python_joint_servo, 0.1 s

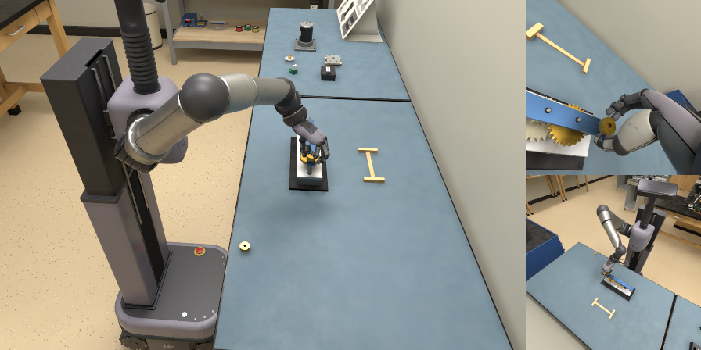R joints 140 22 51 112 91 70 -74, 488 -41 103, 0 0 -100, 90 -44 0, 31, tips 12 18 104, 20 61 105, 5 62 105, -9 34 55. Torso joints 676. Base. Camera 414 -879 770, -5 75 -66, 100 8 0
arm.servo_j([2.439, 0.380, 0.888, 1.954, 1.587, 1.217, -1.286])
arm.gripper.move(0.031)
arm.move_thumb(0.012, 0.018, 0.104)
arm.move_index(0.020, 0.061, 0.105)
arm.move_middle(0.005, 0.062, 0.105)
arm.move_ring(-0.009, 0.034, 0.055)
torso.move(0.676)
base.move(0.000, 0.000, 0.000)

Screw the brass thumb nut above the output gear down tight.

arm.servo_j([2.422, 0.606, 0.895, 2.051, 1.478, 0.936, -1.828])
arm.move_index(0.020, 0.060, 0.105)
